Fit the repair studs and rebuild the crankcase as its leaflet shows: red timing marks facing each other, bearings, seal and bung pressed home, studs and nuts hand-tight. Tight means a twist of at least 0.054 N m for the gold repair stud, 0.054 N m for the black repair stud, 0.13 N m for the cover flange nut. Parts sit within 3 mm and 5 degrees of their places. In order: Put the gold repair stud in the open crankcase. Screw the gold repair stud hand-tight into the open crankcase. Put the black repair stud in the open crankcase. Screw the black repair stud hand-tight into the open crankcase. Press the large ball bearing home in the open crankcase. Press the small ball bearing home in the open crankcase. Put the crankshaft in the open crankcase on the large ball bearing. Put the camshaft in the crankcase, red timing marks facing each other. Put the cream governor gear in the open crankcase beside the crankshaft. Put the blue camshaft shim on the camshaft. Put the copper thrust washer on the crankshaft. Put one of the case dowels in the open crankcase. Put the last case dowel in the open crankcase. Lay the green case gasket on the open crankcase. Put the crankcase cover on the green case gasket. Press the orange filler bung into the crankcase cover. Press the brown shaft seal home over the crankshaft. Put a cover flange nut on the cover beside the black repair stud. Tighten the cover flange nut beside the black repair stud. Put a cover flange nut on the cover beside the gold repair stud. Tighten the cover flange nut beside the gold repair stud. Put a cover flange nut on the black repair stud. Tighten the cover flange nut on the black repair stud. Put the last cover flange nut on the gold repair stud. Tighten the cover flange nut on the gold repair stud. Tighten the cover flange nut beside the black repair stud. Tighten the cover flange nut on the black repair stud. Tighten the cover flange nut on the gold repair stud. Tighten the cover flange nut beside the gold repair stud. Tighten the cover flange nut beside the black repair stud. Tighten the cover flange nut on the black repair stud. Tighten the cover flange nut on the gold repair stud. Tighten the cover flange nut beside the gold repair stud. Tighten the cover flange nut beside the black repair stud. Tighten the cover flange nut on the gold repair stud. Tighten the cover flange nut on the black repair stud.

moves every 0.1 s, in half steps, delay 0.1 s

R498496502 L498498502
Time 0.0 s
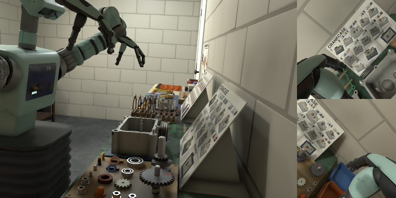C510 R469498406500600501599500485081t513490603i518589604m503589605e375466392 L483511516500600500401500515081t513510603i518411604m503410605e459478594

B502502494
B508507480
R498498502 B514512466
L505500505 B516513461
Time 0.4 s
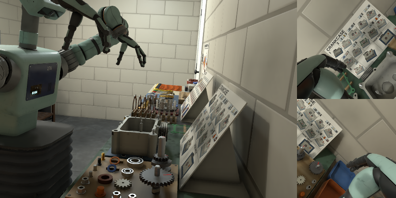C510 R466498404500600501598500481081t513490603i518589604m503589605e373466394 L485511512500600500402500519081t513510603i518411604m503410605e463478593

B512510469
B506505485
hold
hold
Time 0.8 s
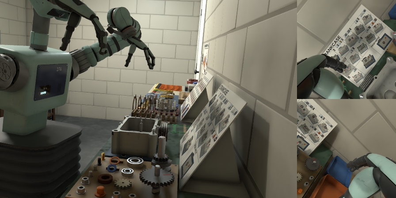C510 R466498401499600501596501474081t513490603i518589604m503589605e369467397 L492512508499600500403499526081t513510603i518411604m503410605e476478588

hold
hold
hold
R505498505
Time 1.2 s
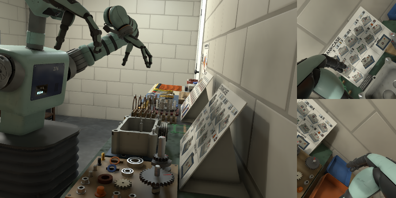C510 R464498400500600501596500474081t513490603i518589604m503589605e369467397 L490511507500600500403500526081t513510603i518411604m503410605e476478588

hold
hold
hold
E502500
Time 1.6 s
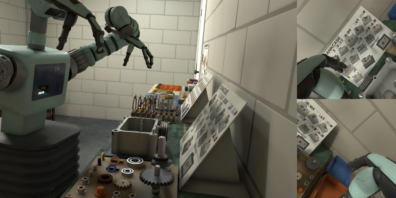C510 R464498400500600501596500474081t513490603i518589604m503589605e369467397 L491511508500600500403500526081t513510603i518411604m503410605e476478588

E514502
E530505
E539506
E530505
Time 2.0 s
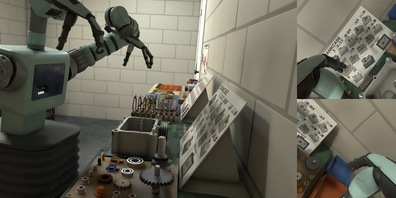C510 R464498400500600501596500474081t513490603i518589604m503589605e369466398 L491512508500600500403500526081t513510603i518411604m503410605e476478588

hold
hold
hold
hold
hold
